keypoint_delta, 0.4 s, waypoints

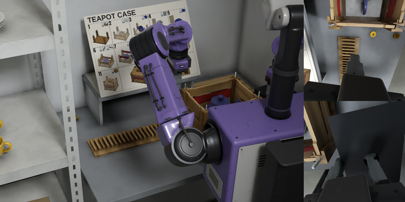R 471 987 1562, 0 100 0, 88 0 47, 52. L 95 923 1531, 0 100 0, 28 0 -96, 0. Base. Camera 1133, 0 54 84, 100 -1 0

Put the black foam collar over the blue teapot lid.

R464418494517499488483499510 L500500500 B500500500
